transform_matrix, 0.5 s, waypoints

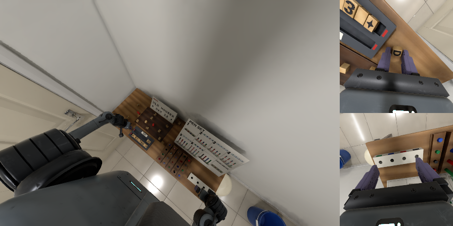R 159 -260 139, 0 0 -100, 0 100 0, 94. L 176 456 22, 1 0 -100, -49 87 0, 30. Base. Head 37 69. Camera 205 34 970, 29 22 -93, 60 -80 0
right matrix: -1.000 0.000 0.000 0.159 0.000 1.000 0.000 -0.260 0.000 0.000 -1.000 0.139; gripper: 0.094
left matrix: -0.871 -0.491 0.006 0.176 -0.491 0.871 0.003 0.456 -0.007 0.000 -1.000 0.022; gripper: 0.030
base: 0.000 0.000 0.000
head: 0.646 1.201

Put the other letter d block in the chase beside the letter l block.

right matrix: -1.000 0.000 0.000 0.159 0.000 1.000 0.000 -0.259 0.000 0.000 -1.000 0.139
left matrix: -0.877 -0.481 0.001 0.177 -0.481 0.877 0.000 0.455 -0.001 -0.001 -1.000 0.037; gripper: 0.013
base: 0.000 0.000 -0.001
head: 0.645 1.201
